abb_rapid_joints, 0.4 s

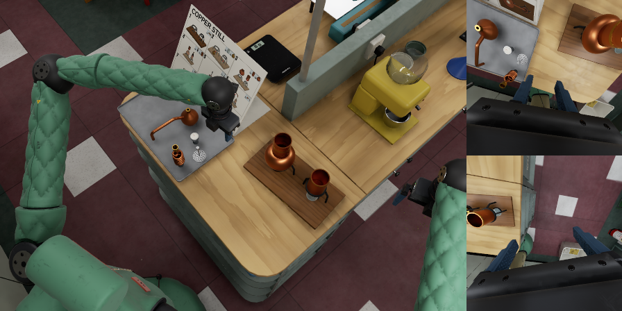R joints -10 119 26 88 119 -104 11, 639 -651 341, 0 0 -100, 0 -100 0, 110. L joints 120 23 -90 101 -62 95 -114, 647 -64 258, 1 0 -100, -23 -97 0, 44. Torso joints 479. Camera 148 -387 1291, 39 22 -90, 47 -88 -1
T_ROB_R: MoveAbsJ [-9.9,119.4,26.2,88.0,119.1,-103.7,11.0], vmax, fine, tool0;
T_ROB_R: g_MoveTo 110.0;
T_ROB_L: MoveAbsJ [119.8,23.3,-90.1,101.4,-61.5,95.3,-113.9], vmax, fine, tool0;
T_ROB_L: g_MoveTo 44.1;
Set_torso [479.2];

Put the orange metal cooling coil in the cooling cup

T_ROB_R: MoveAbsJ [-9.9,119.3,26.2,88.0,119.0,-103.7,10.9], vmax, fine, tool0;
T_ROB_L: MoveAbsJ [119.8,33.4,-90.1,112.0,-61.1,95.3,-114.3], vmax, fine, tool0;
T_ROB_L: g_MoveTo 38.0;
